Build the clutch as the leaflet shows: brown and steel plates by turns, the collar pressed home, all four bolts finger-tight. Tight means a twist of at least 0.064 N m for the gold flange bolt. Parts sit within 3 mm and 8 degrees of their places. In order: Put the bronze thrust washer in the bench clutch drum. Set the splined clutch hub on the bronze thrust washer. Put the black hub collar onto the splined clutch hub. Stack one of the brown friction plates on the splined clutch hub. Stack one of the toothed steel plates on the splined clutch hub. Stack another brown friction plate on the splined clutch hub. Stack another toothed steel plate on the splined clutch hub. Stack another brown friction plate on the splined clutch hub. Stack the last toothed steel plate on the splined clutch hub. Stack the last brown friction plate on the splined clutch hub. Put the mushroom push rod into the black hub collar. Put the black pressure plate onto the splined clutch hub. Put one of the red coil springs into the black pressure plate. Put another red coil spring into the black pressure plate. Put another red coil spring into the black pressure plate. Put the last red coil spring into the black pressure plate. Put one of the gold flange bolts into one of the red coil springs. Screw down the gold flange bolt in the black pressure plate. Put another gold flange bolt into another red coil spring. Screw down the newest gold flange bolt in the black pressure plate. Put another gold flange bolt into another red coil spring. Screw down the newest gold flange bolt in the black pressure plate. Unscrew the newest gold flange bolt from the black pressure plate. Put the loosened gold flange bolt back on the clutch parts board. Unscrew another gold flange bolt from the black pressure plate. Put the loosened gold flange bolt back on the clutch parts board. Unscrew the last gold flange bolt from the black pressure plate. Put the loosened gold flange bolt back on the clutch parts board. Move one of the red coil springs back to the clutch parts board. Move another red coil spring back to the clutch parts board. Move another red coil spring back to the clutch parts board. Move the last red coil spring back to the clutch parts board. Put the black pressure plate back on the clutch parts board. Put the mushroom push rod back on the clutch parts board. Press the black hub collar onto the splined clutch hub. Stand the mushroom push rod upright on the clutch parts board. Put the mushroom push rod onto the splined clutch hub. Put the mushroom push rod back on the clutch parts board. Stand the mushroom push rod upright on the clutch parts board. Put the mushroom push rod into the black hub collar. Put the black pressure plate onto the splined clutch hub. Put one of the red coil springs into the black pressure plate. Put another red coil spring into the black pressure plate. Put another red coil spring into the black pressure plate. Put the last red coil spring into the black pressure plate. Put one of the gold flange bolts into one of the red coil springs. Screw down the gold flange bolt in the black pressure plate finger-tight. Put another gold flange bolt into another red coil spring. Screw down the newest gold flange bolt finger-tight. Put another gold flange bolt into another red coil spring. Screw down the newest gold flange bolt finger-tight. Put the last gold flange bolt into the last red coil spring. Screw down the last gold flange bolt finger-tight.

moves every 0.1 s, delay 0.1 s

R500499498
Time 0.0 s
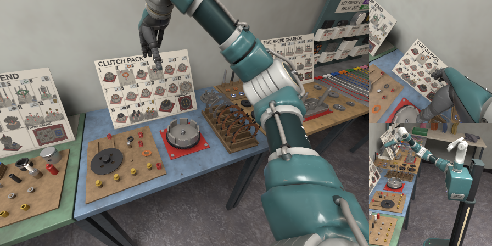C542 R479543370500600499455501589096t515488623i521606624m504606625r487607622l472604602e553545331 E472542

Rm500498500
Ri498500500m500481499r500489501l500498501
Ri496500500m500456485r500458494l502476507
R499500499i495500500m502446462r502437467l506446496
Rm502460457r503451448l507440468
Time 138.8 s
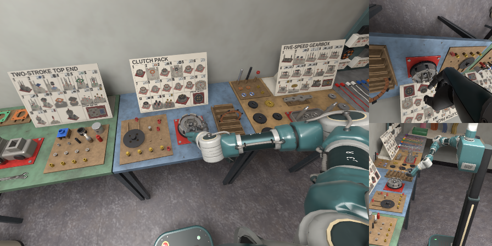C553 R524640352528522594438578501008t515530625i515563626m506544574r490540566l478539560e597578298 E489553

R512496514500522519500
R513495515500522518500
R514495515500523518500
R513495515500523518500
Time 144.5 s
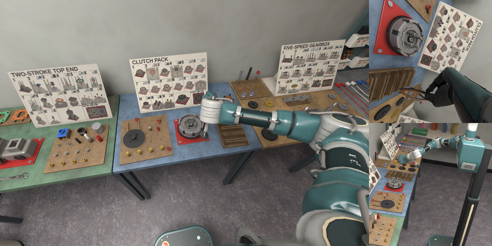C553 R541631369573545551433535565000t515538625i517550625m506545563r490542556l478541551e595580299 E489553

R483511488500479479500t503511496i500497498r500501500l500501500
R483512487500479479500
R484512487500479479500
R484511488501478479500
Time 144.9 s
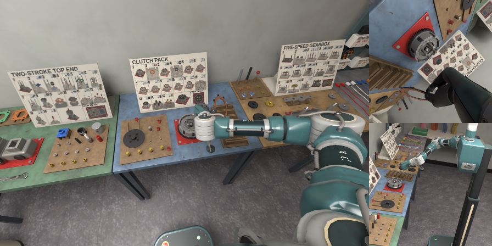C553 R534634366566526571430555546000t515538624i517550625m506545563r490543556l478542551e593581300 E489553

R484510488501478479500
R485511488500479479500
R485511488500479479500e495497505
R485510489500479478500e495495506
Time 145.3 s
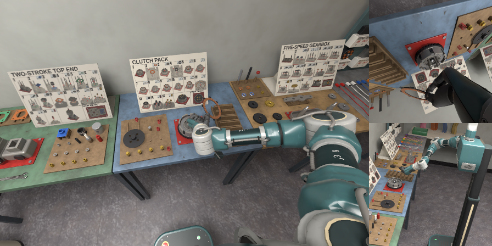C553 R526639362541506591441578521000t515538624i517550625m506545563r490543556l478542551e591581302 E489553

R485510489500478478500e496495505
R486512489501478479500e497496504
R487513490501479479500
R489518492500479479500
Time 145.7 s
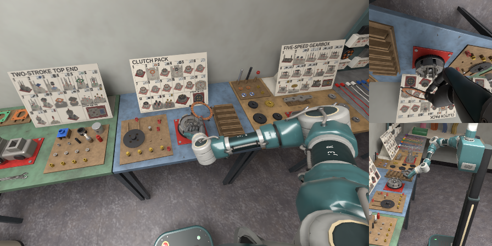C553 R519644358510497599465593506000t515538624i517550625m506545563r490543556l478542551e589580305 E489553

R491525493500479479500
R494529495500483483500
R497530497500490490500
R498523498500495495500
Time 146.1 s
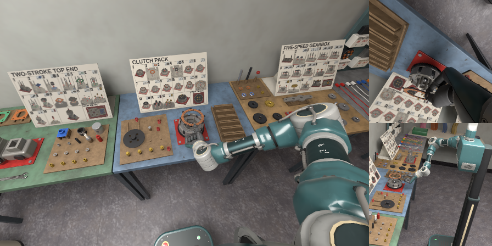C553 R516655356486498599487599500000t515538624i517550625m506545563r490543556l478542551e586580306 E489553

R499511498
hold
hold
hold
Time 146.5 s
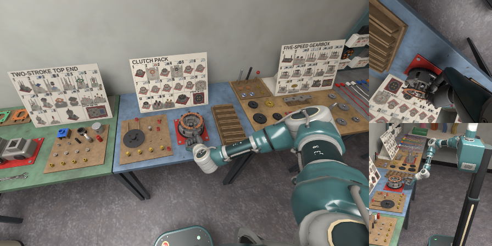C553 R515659356483499599489599500000t515538624i517550625m506545563r490543556l478542551e585583306 E489553

hold
R499501499499500501500
R499503500497499502500
R500504500496499502500
